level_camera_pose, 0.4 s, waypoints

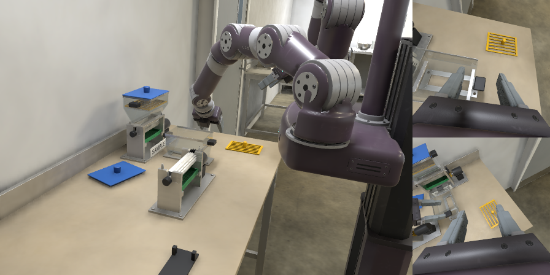R 253 263 1387, -58 68 45, 62 0 78, 60. L 46 421 1297, 23 71 67, 95 0 -32, 66. Base. Camera 570, 2 34 94, 100 -6 0
R563566597442568545562500578060 L512605574523571567595500468066 B500500500

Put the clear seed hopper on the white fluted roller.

L513620576523571567594500467066
